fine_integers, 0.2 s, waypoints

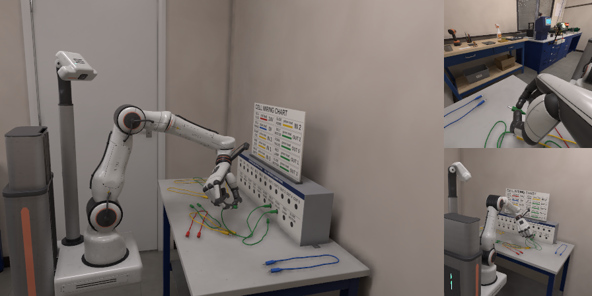R 507 -170 115, 26 -52 -81, -89 -45 0, 0, tips 25 53 154, 26 78 156, 9 64 88, -14 62 79, -31 60 72. Base. Camera 37 -1193 573, 37 91 -20, 93 -37 4
50715,-17010,11472,23176,-14178,7436,0,2458,5266,15396,2613,7784,15604,928,6428,8841,-1423,6167,7899,-3126,5990,7174,0,0,0

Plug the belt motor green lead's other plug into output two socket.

52912,-15686,11741,24445,-12355,8258,41,2851,7166,14395,3012,6085,14505,925,6488,8812,-1431,6117,7799,-3062,5980,7211,-2,2,0
